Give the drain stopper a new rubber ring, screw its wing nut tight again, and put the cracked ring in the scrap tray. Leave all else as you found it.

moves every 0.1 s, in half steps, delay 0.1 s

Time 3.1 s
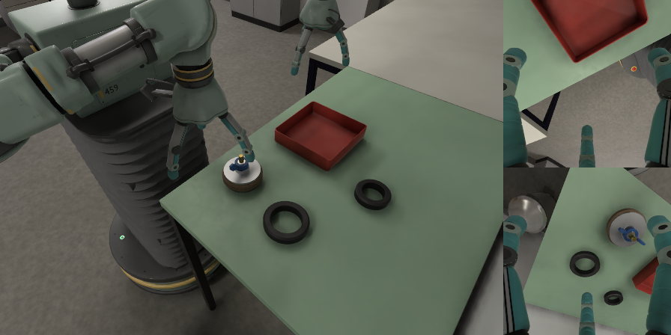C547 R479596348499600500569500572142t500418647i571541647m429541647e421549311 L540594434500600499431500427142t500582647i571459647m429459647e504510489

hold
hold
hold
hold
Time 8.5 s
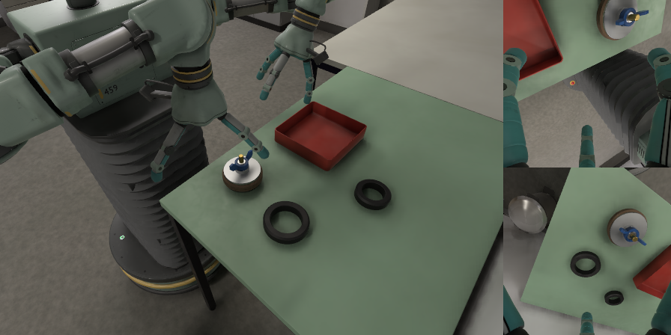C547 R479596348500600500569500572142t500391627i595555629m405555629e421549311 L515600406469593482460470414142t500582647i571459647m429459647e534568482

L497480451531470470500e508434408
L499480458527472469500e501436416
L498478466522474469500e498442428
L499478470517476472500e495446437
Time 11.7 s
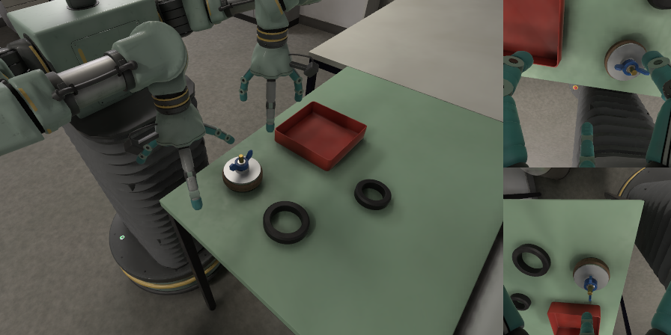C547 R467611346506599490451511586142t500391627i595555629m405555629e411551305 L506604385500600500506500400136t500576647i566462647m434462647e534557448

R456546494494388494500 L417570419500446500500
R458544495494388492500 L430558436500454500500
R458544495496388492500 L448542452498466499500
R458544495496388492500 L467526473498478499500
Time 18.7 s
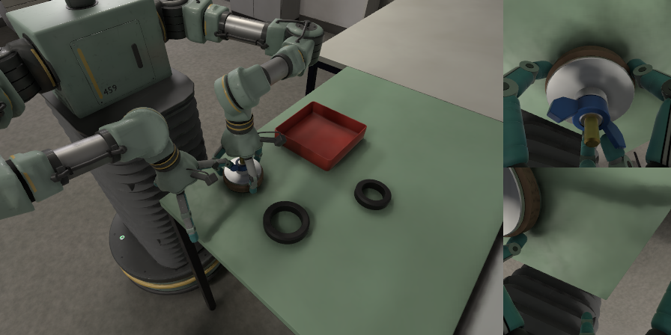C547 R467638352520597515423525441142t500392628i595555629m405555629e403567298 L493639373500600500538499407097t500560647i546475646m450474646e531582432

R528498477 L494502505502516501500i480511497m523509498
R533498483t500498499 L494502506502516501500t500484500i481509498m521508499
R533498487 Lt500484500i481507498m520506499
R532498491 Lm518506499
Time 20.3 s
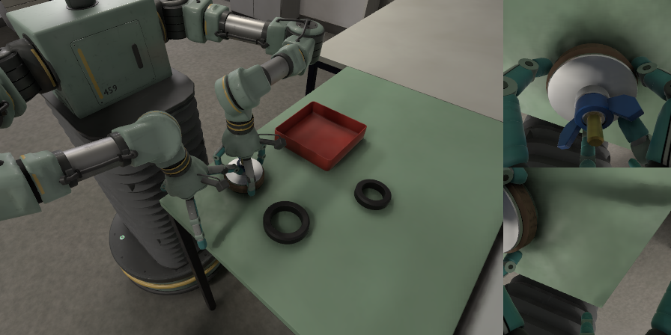C547 R468639349515598511421519442142t500391627i595555629m405555629e406566299 L493639373500600500530500405103t500565646i549475646m449473647e531582432

R474520511491500510500 L498488499t500510499i511491500m491494500
R484522505493500510500 L501474498500502500500t500505500m493494500
R489522501491500514500 L499456496t500501500
R492520498489500513500 L497442495t500497501i501498500
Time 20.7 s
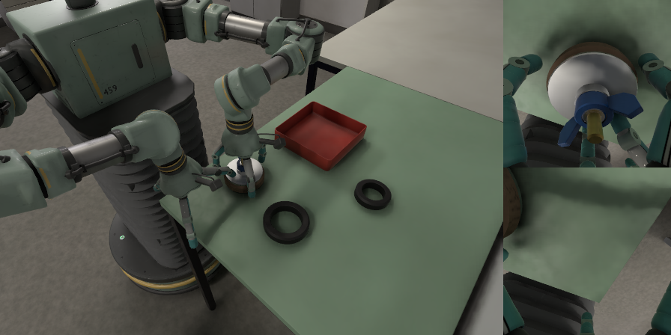C547 R465642350511599507420513441142t500390627i595555629m405555629e408566300 L493637373500600500529500404123t500572646i560467647m440466647e531580431

R490520497489500515500t500501500 L487438502500502500500t500497500
R490524497489500515500 L475444513500502500500
Rt500502501 L471456526
R492524499491502516500 L473468538
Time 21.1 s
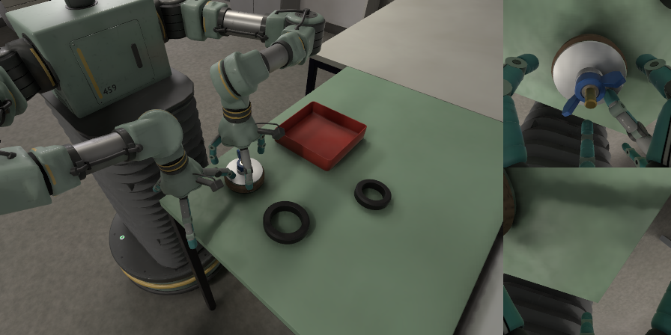C547 R465642350510599506420512441142t500390626i595555629m405555629e409565301 L490628374500600500528500404122t500569646i560466647m440466647e531575431

L483480539
L495488534
Rt500503501 L514492528
L533494523
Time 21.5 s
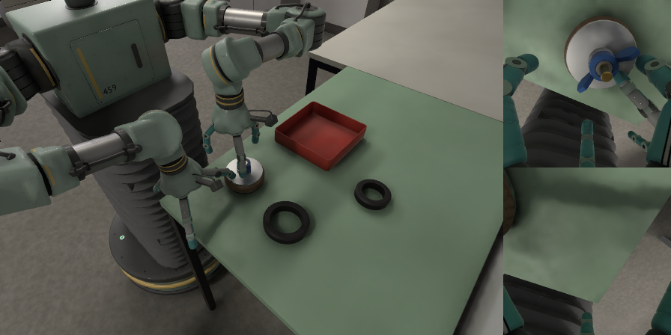C547 R465642350511599506420512441142t500390626i595555629m405555629e409565300 L488626379500600500528500404122t500569646i560466647m440466647e532573434

Rt500503502 L547496532e515502553
L549496545
Rt500503502 L537496562
L516498574
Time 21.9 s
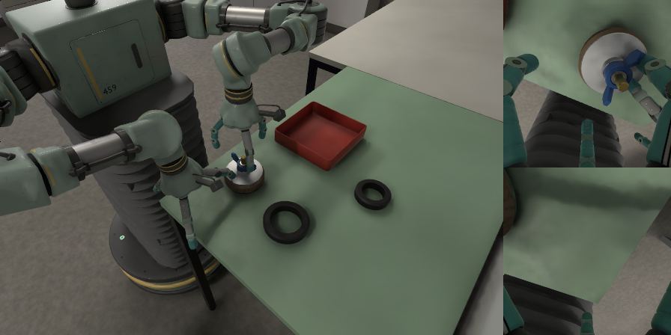C547 R465642350511599506420512441142t500390626i595555629m405555629e409565300 L495625384500600500528500404122t500569646i560466647m440466647e535573443

Rt500504502 L485498575t500499501
L459498564
L436498543
Rt500504502 L426498516t500496501
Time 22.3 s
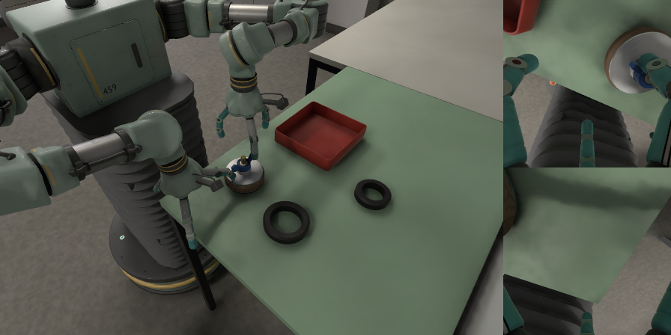C547 R465642350511599506420512441142t500390626i595555629m405555629e409565300 L492625395500600500528500404123t500571647i560466647m440466647e536574449

L425498485
L436498459
L459498437t500498500
Rt500504502 L486496426
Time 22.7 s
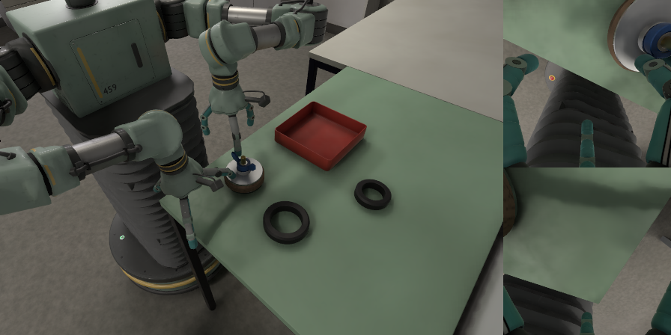C547 R465642350511599506420512441142t500391627i595555629m405555629e409565300 L483625393501600500528500404121t500567647i560466647m440466647e533575438

L517498428
L542498440t500502499
L564498464t500504499
Rt500504503 L574496490t500505499
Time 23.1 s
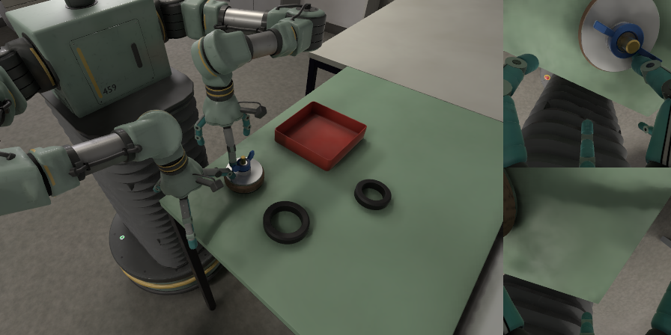C547 R465642350511599506420513441142t500391627i595555629m405555629e409565300 L485625382500600501528501404119t500565647i560466647m440466647e532574433

L573498521t500505499
L561498547t500505499
L535498568
Rt500505503 L507498578t500501500
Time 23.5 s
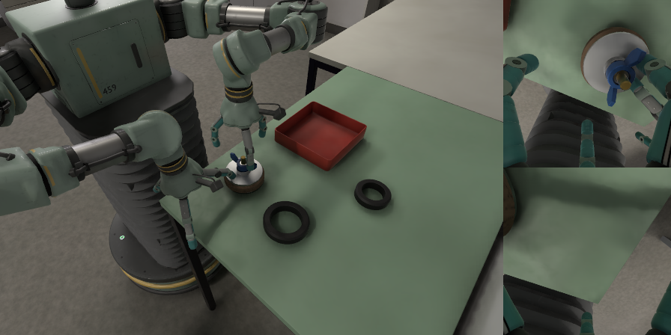C547 R465642350511599506420512441142t500390626i595555629m405555629e409565300 L495625384500600500528500404123t500571646i560466647m440466647e535572444

L475498572
L450498558t500498501
L433498533t500496501
Rt500506503 L425498506t500495501
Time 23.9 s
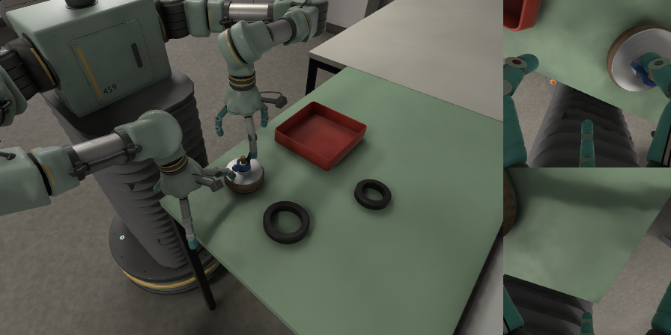C547 R465642350511599506420512441142t500390627i595555629m405555629e409565300 L492625395500600500528500404125t500574646i560466647m440466647e536573449

L431498474t500494501
L443498448t500495501
Rt500505503 L467498431
L493498424
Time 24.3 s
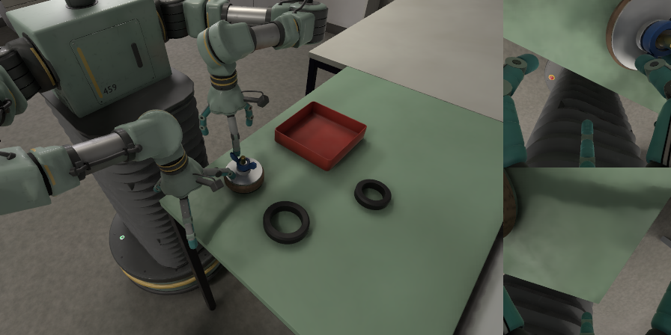C547 R465642350511599506420513441142t500391627i595555629m405555629e409565300 L482625390500600500528500404120t500566647i560466647m440466647e533574437

R490524499 L521498433
L540500448t500502500e497498491
L537500468t500504500e501504503
Rt500505504 Lt500505499e501504504
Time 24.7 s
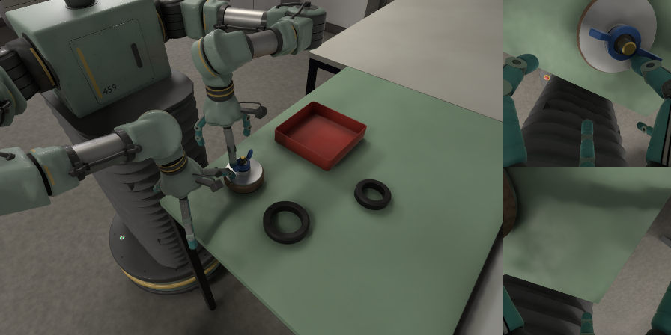C547 R465642350511599506420513441142t500391627i595555629m405555629e409566300 L485625381500600501528500404120t500566648i560466647m440466647e532573433

Lt500505499
hold
Lt500503499
Lt500503499
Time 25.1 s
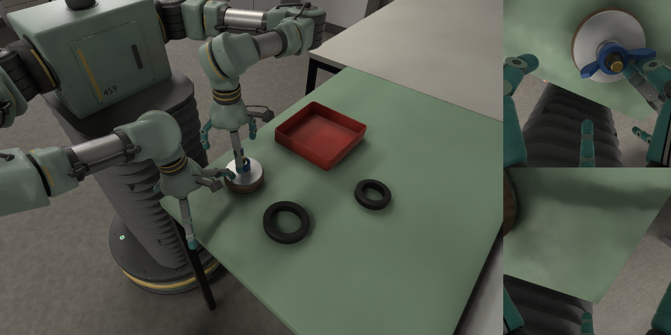C547 R465642349511599506420513441142t500390626i595555629m405555629e408566300 L487625380500600500528500404122t500569647i560466647m440466647e532574433

L504498501
L517498499
Rt500507504 L532496500
L547496511
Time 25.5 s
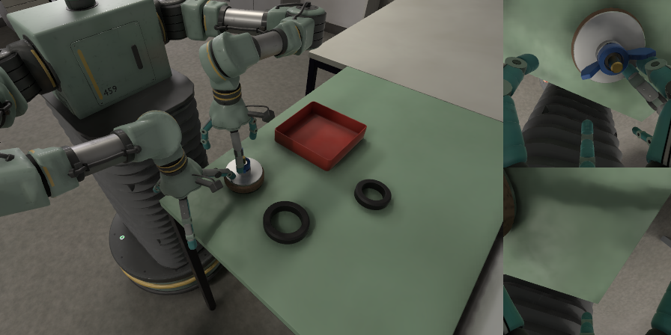C547 R465642349511599506420513441142t500390626i595555629m405555629e408566300 L488625380500600500528500404122t500570646i560466647m440466647e532573434

Rt500507505 L555496530t500501500
L547498551
L531498567
Rt500507505 L502498572t500499500
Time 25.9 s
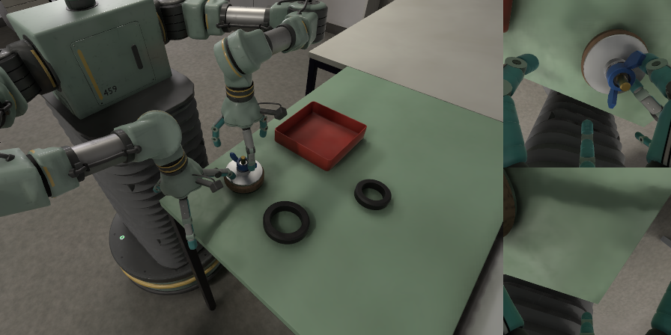C547 R465642349511599506420513441142t500390626i595555629m405555629e408566300 L495625384500600500528500404124t500572646i560466647m440466647e535572444

L476496570t500498501
L451498556t500497501
Rt500508505 L434498536t500496501
L427500506t500495501
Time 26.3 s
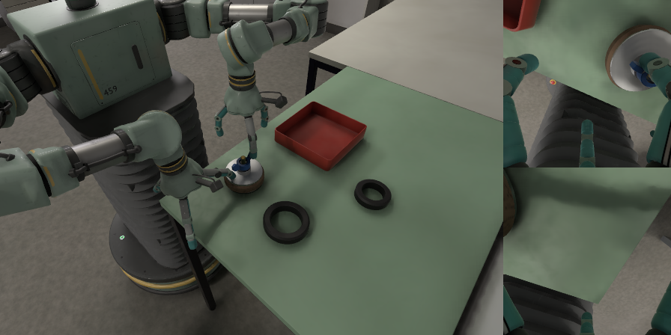C547 R465642350511599506420513441142t500390626i595555629m405555629e408566300 L492625394500600500528500404124t500572646i560466647m440466647e536573448

L428498477t500495501
L444498451t500495500
L462498434t500497500
L492498426
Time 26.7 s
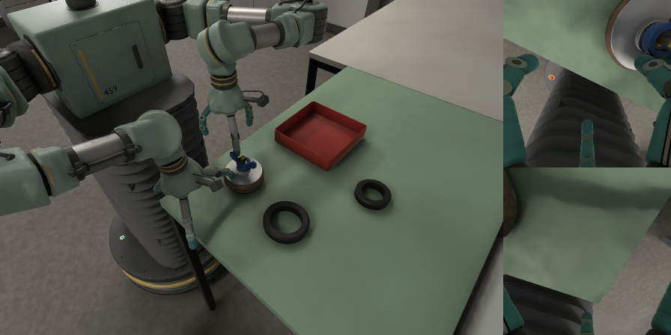C547 R465642350511599506420513441142t500391627i595555629m405555629e408566300 L482625392500600500528500404120t500566647i560466647m440466647e533574437

Rt500508505 L520498429t500502500
L547496446t500503500
L565496466t500505499
L573496494t500505499
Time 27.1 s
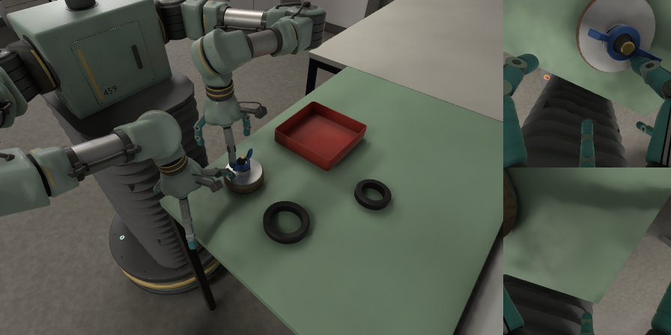C547 R465642350511599506420513441142t500391627i595555629m405555629e408566300 L485624381500600501528501404119t500565647i560466647m440466647e532572433

L571498520t500505499
L557498545t500504499
L536500564t500503500
L508498574
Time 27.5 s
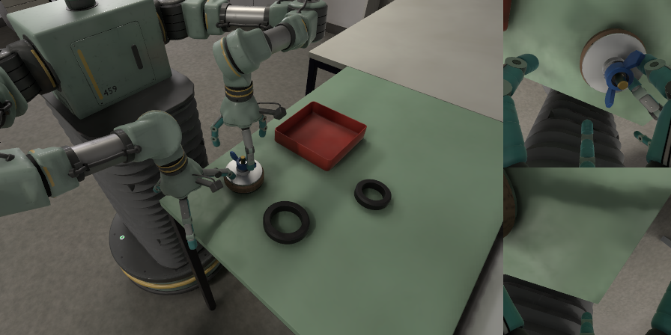C547 R465642350511599506420513441142t500391627i595555629m405555629e408566300 L495624384500600500528500404123t500571646i560466647m440466647e535571443

Rt500508506 L481498572
L454498559t500497501
L437498539
L427496511t500495501
